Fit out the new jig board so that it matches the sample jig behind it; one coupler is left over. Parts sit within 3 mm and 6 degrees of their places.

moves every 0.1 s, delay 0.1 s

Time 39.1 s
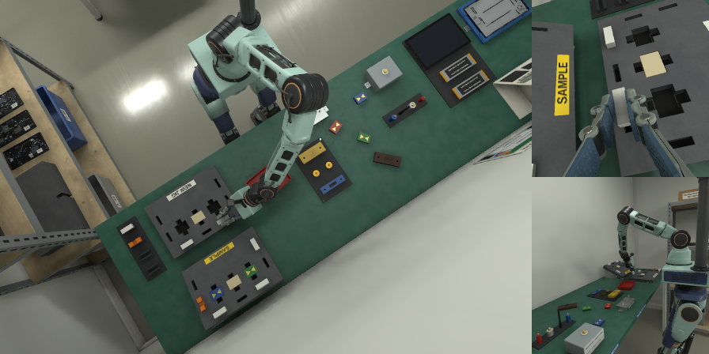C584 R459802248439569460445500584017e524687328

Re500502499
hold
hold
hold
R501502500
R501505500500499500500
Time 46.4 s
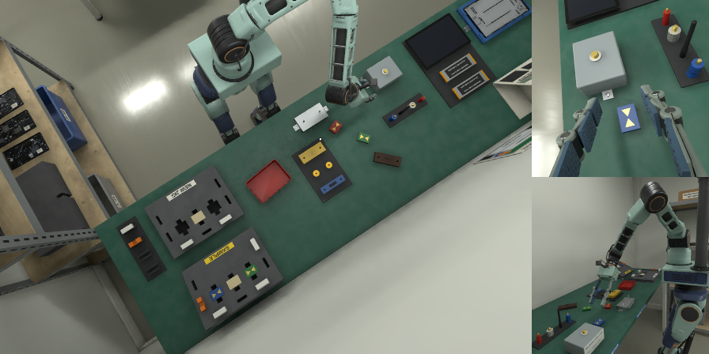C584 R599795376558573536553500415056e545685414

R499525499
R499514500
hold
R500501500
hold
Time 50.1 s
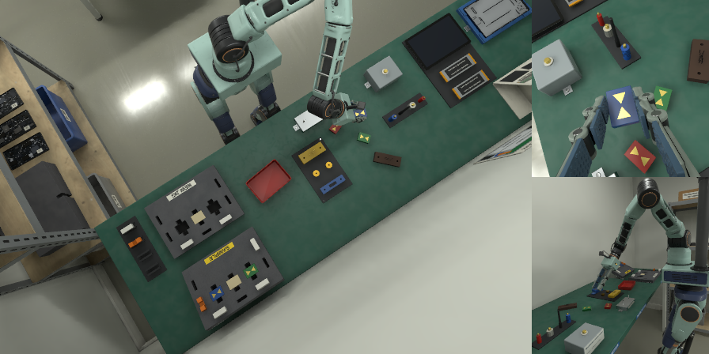C584 R586784346566574515522500402035e543676403

R476500451500517500500e505503478
R475500453500518500500e504503479
R473500454499518500500e503502481
R471500455499519501500e502503481
R470500458500518501500e502503483
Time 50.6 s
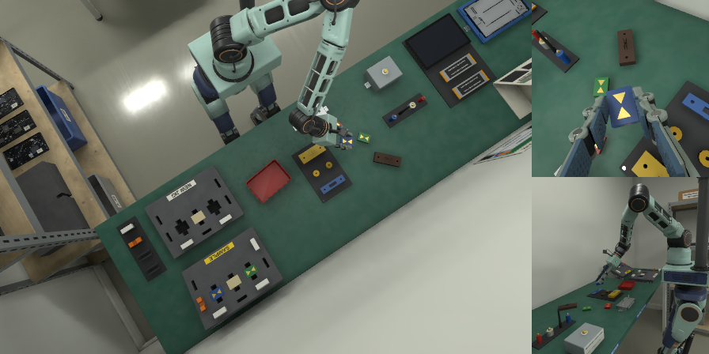C584 R573784319567573492489500401035e545678390

R469500461500518500500
R468500463499519500500
R467500465499519500500
R466500467500518500500e501503486
R464500468500518500500e501504486
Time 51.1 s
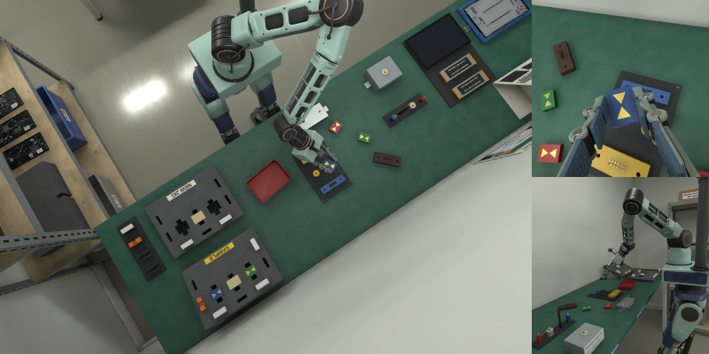C584 R555784298561573470456500410035e546679380

R464500470500519501500e500503488
R463500472500519501500
R463500472499518500500
R462500472499519500500
R463500472500519500500
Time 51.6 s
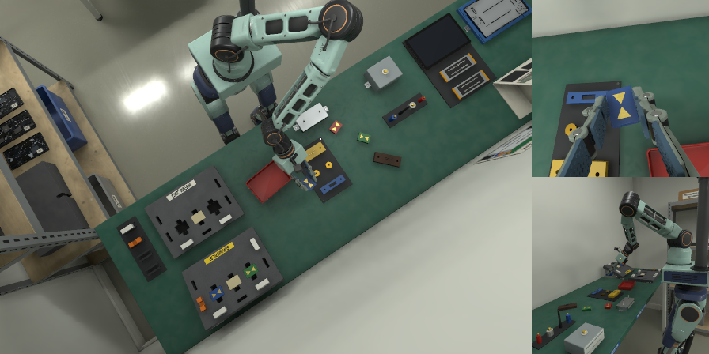C584 R535784281547573451428500431035e545681372

R464500473500518500500e500505487
R464500473500518501500
R463500473499518501500
R461499473499519500500
R462500475500519500500
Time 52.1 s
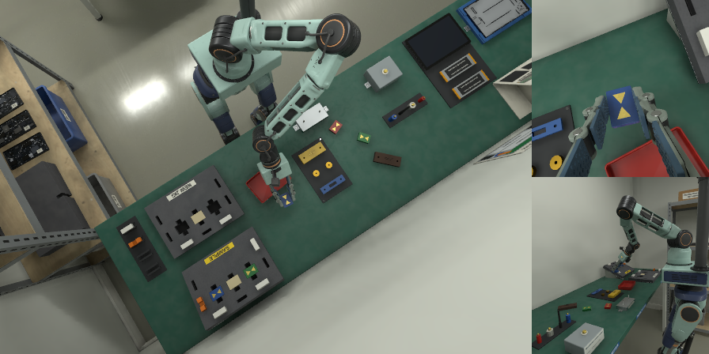C584 R515784266527573438408500460035e544683363

R461500478500518501500
R460500480500518501500e497505485
R457502485499519500500
R456505489499518500500
R454508491500518500500
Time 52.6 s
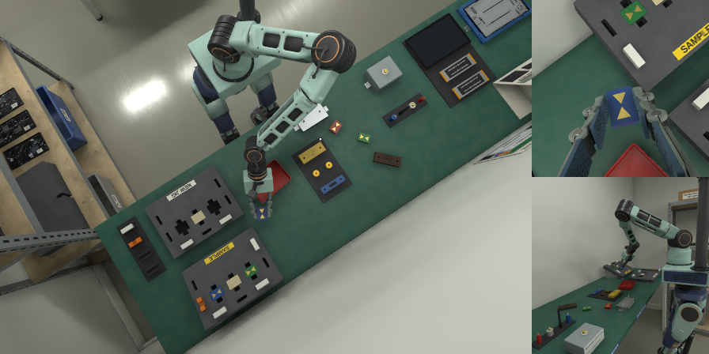C584 R492785254504573432400500494035e541684353

R454509491500518501500
R454509491500519501500
R454510492500519500500
R454509492500518500500
R454510492500518500500
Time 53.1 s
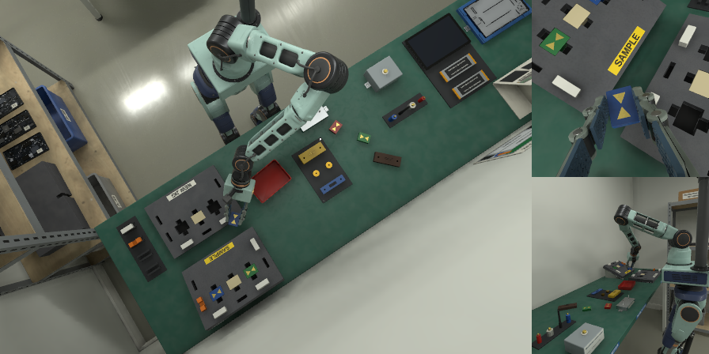C584 R467790249481573435404500529035e536688341

R454510492500518501500
R455509492500519501500
R454509492500519500500
R454509491500518500500
R455510491500518500500
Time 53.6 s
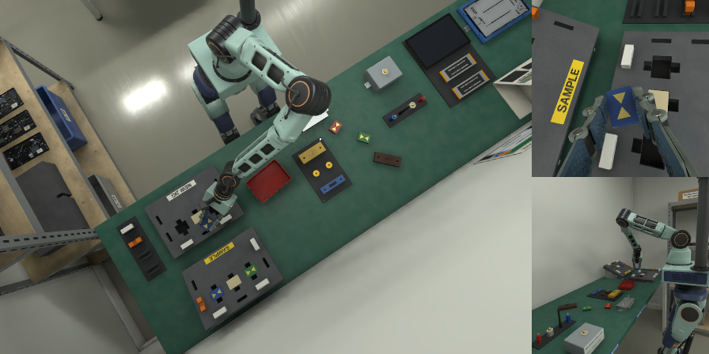C584 R441795245459573446420500560035e523689326

R456510492500518500500
R459513493500516500500
R464515494500514500500
R477516496499509500500
R491514498499503500500
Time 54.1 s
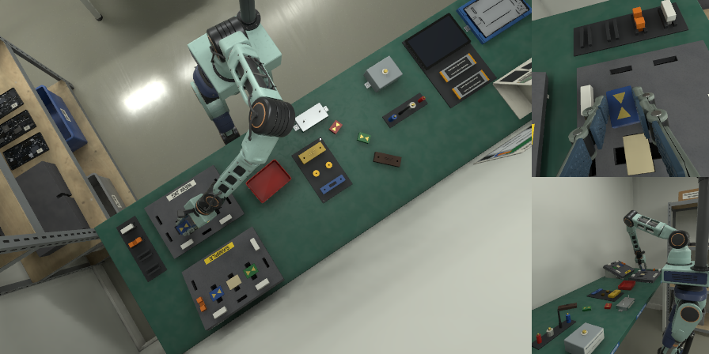C584 R418802240443573461443499582035e500688312

R499508500
R500503500500500500500
hold
R500499500
hold
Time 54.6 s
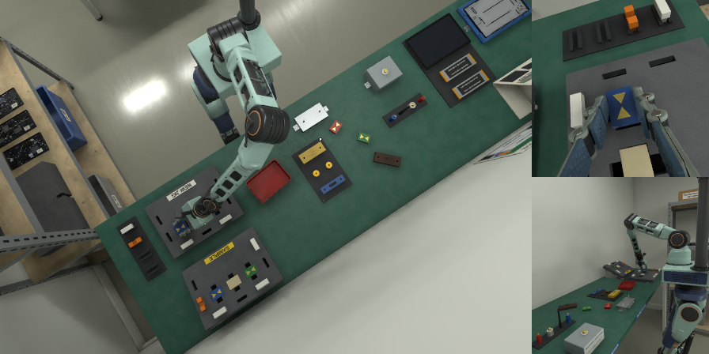C584 R415806240442573463446500584035e499692310

R500502501
R500505501500500499500
R500506501
R500506501
R500505500
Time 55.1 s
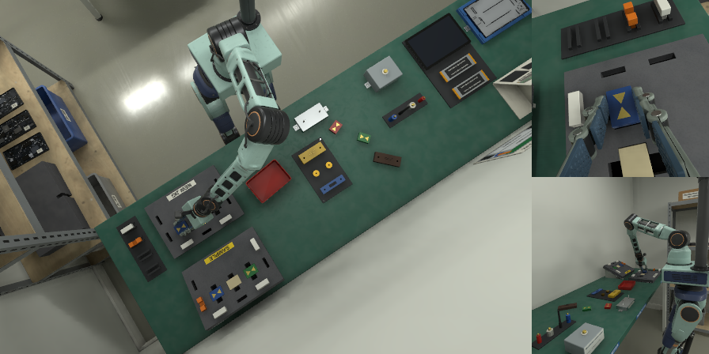C584 R415807240443573463446501584035e499694310

R500505500
R500505500
R500506500
R500506500
R500504500
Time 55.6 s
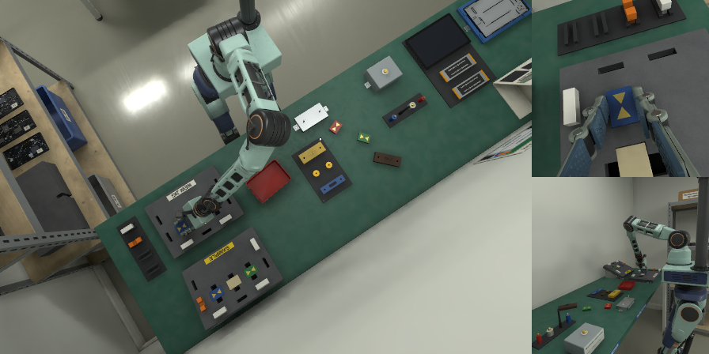C584 R415810240443573463446501584035e500697309

hold
hold
R501501500500500500515
R501501500500500500506
R500500500
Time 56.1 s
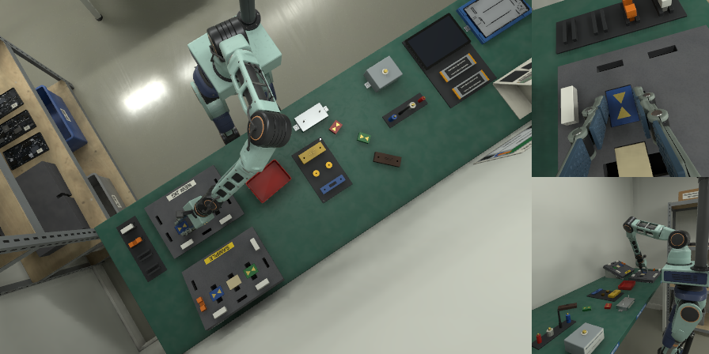C584 R416812240443573463446501584040e501698308

hold
R500497500
R500490500
R496482500500500500495
R483477499
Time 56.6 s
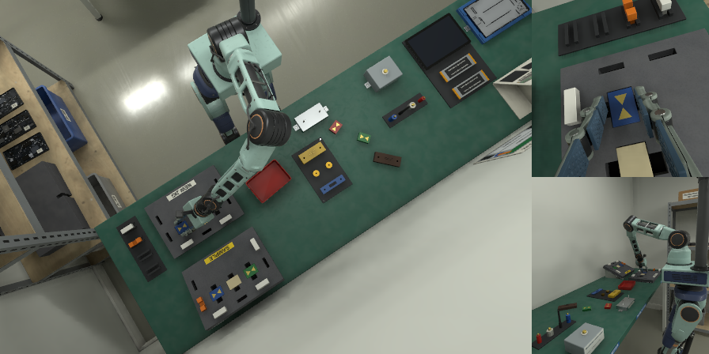C584 R415807240443573462446501584036e499694310

R469480499
R455488498
R449497498
R447499497
R445499498
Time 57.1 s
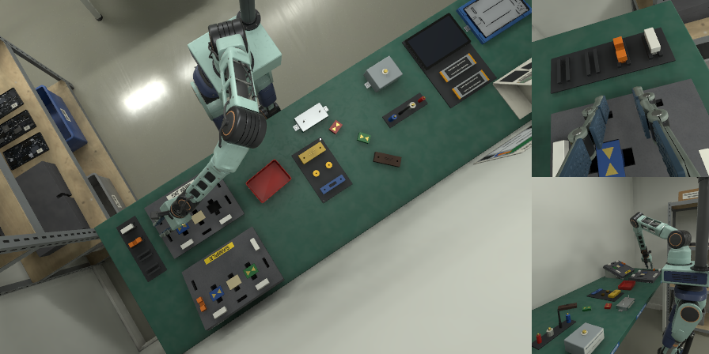C584 R394802240443573463446500584036e484689307

R446499498
R448500498
R452500498
R459502499
R472504499
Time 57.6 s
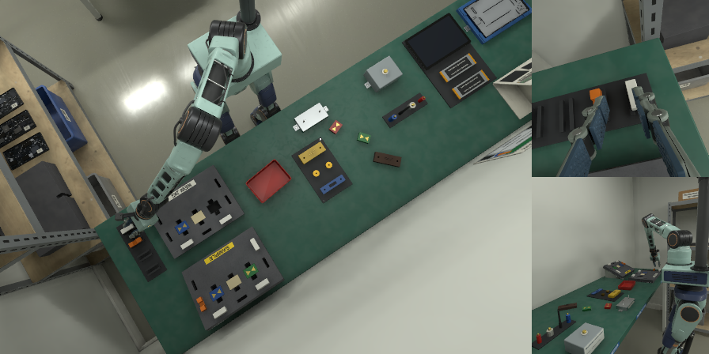C584 R366802239443573463446500584036e456690307

R484505499
R494503499
hold
hold
hold
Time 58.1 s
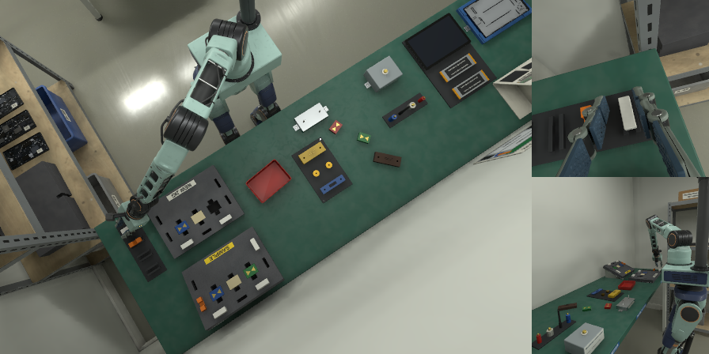C584 R359803238443573463446500584036e447692308

R500505501
R500511501
R501515501
R500516501500500499500
R500514500
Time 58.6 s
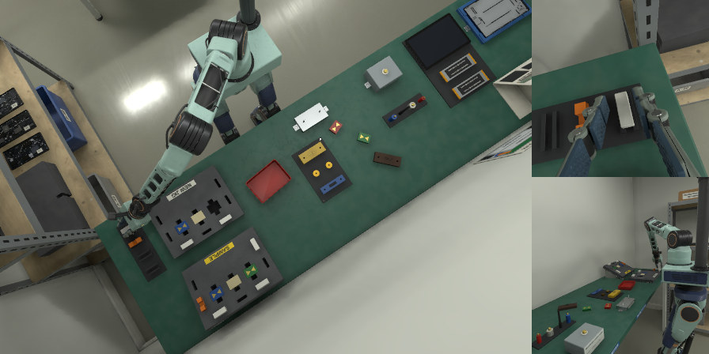C584 R360808239443573463446500584036e450696305

R499510501
R500505500
hold
hold
R500499500500500500472
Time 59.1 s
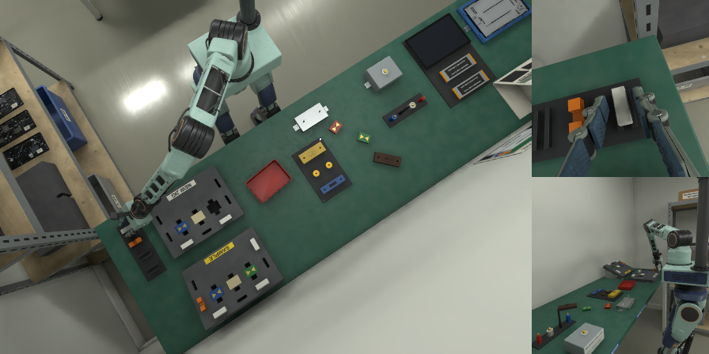C584 R359812239444574463446501584036e450700304

hold
R500500500
hold
hold
hold
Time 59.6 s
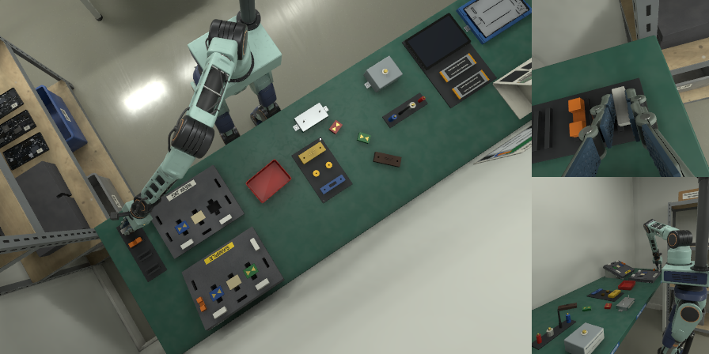C584 R359812239444574463446501584017e450700304

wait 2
R500492500
R501483501
R507472503500497500500
R513466507500493500500
R524476512500488500500
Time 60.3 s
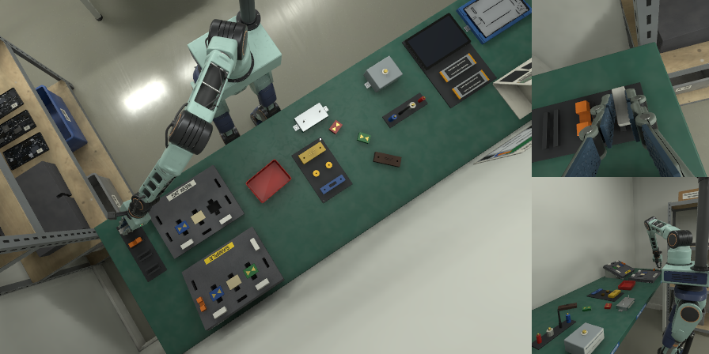C584 R360805240444573461444501583017e451694306

R531490517500484500500e549501494
R533496516500482501500
R534499518500482501500
R534500518500482500500
R535500517500482500500
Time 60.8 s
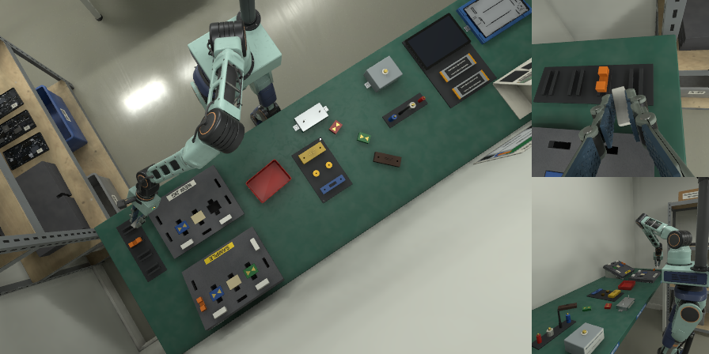C584 R379798249459573445420501560017e474691306

R536500518500481500500
R535500518500481500500
R536501518500481500500
R536501518500481500500
R536501518500481499500
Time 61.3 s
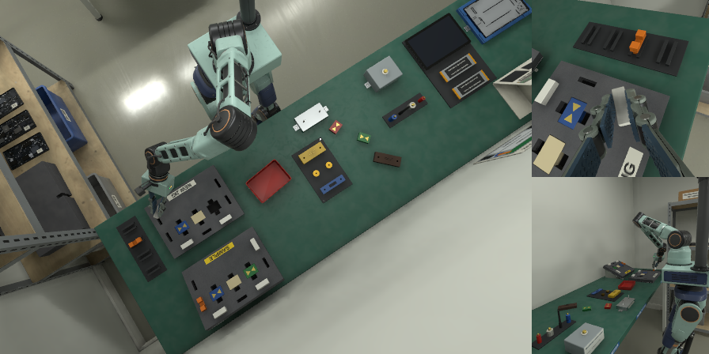C584 R396798258477573435406500533017e478689307

R536501519500481499500
R536501519500481500500
R536501518500481500500
R536500518500481499500
R536500518501481499500
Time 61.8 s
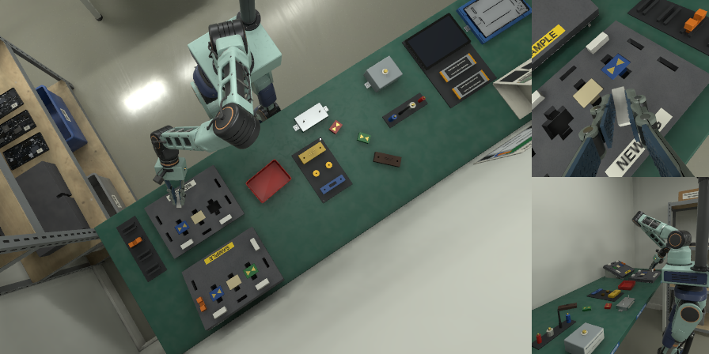C584 R418798269503573431400500496017e480687308

R535501519501481500500
R536501519500480500500
R536501519500480499500e504505498
R536502519500481499500
R534504519500483500500
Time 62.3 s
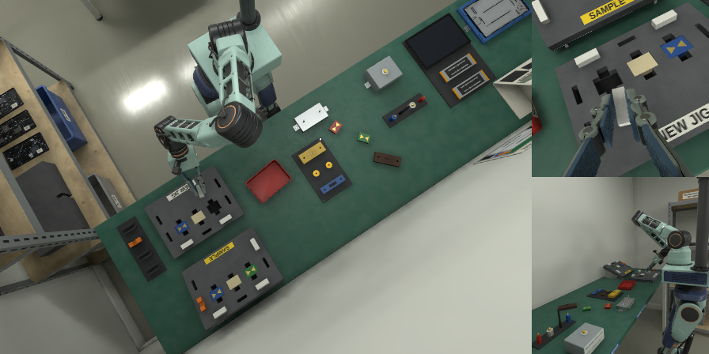C584 R436797278524573436407500464017e482687308

R529507518500486500500
R518511512500491499500
R507513505500496499500
R501509501
hold
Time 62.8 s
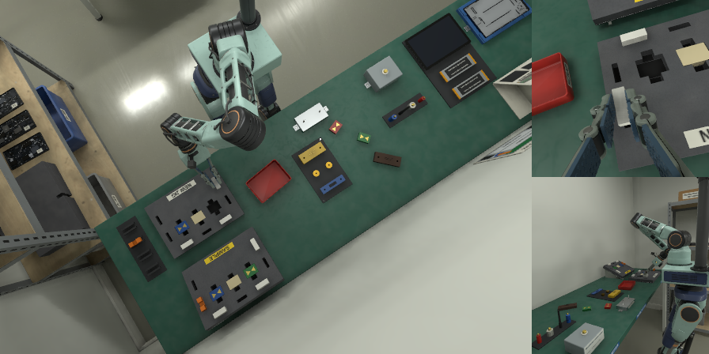C584 R448802285537573442416500446017e483691306

hold
hold
R499502500
R499504501501500500500
R499505502
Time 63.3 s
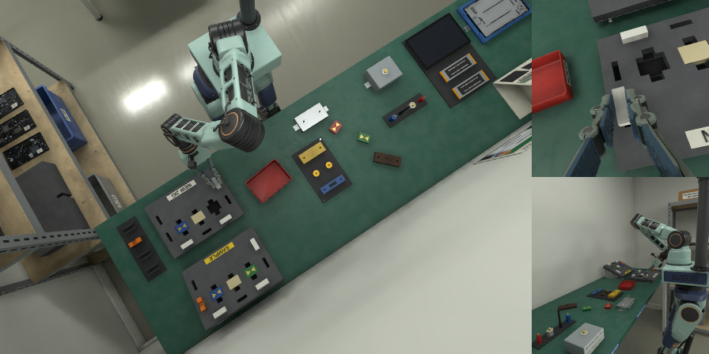C584 R448803285537573442416500446017e483692306

R499505502501500501500
R500505501
R500506500
R500506500
R500506500
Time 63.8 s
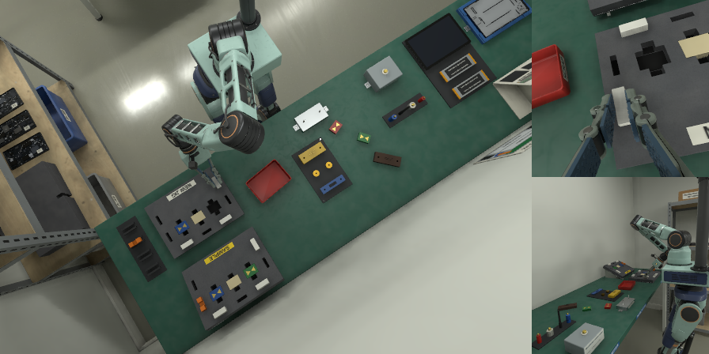C584 R448806286537574443416500446017e483694305

R500506500
R500505501
R500505501
hold
hold
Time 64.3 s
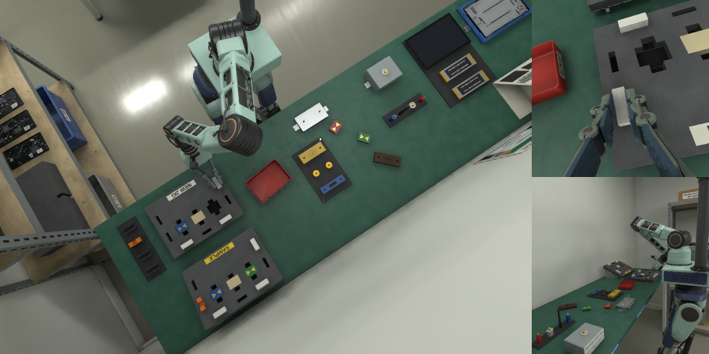C584 R448809286537573443416500446017e481697304

R499501500500500500514
R499501500500500500511
hold
R501500500
R501499500
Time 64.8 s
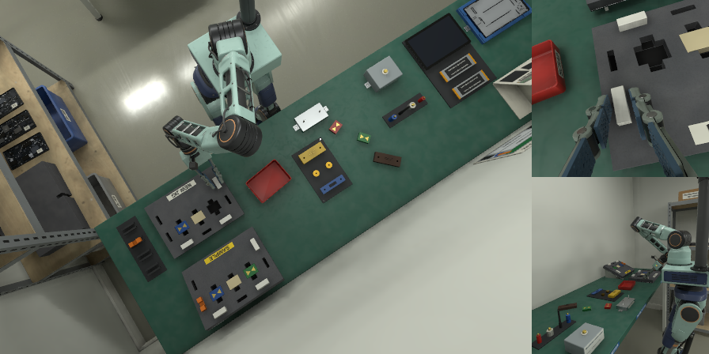C584 R448809286537574443416500446028e481697304

R500492500
R502484499500500500528
R513477494500499500500e519479512
R526474489501498500500
R537475484500497500500
